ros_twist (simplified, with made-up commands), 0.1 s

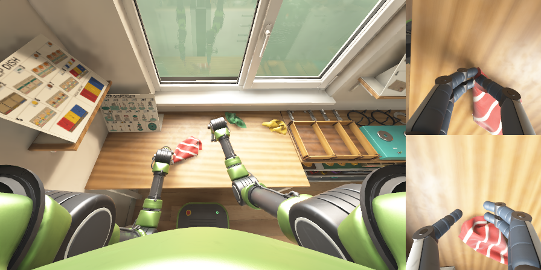R 596 -72 889, -4 3 -100, -100 -7 3, 38, tips 0 -29 144, 12 26 146, -12 26 146. L 430 216 843, -2 -1 -100, 96 28 -2, 0, tips 0 11 145, 12 -1 145, -12 0 146. Base. Head 0 58. Camera 102 0 1708, 53 0 -85, 0 -100 0

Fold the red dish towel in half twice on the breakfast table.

right_twist: {linear: {x: 0.029, y: 0.147, z: -0.020}, angular: {x: -0.04, y: -0.01, z: 0.28}}
right_gripper: {position: 0.045}
right_thumb: {thumb_x: 0.000, thumb_y: 0.000, thumb_z: 0.000}
right_index: {index_x: 0.000, index_y: 0.000, index_z: 0.000}
right_middle: {middle_x: 0.000, middle_y: 0.000, middle_z: 0.000}
left_twist: {linear: {x: 0.000, y: 0.000, z: 0.000}, angular: {x: 0.00, y: 0.00, z: 0.00}}
left_gripper: {position: 0.000}
left_thumb: {thumb_x: 0.000, thumb_y: 0.000, thumb_z: 0.000}
left_index: {index_x: 0.000, index_y: 0.000, index_z: 0.000}
left_middle: {middle_x: 0.000, middle_y: 0.000, middle_z: 0.000}
cmd_vel: {linear: {x: 0.000, y: 0.000}, angular: {z: 0.00}}
head: {pan: 0.00, tilt: 0.00}
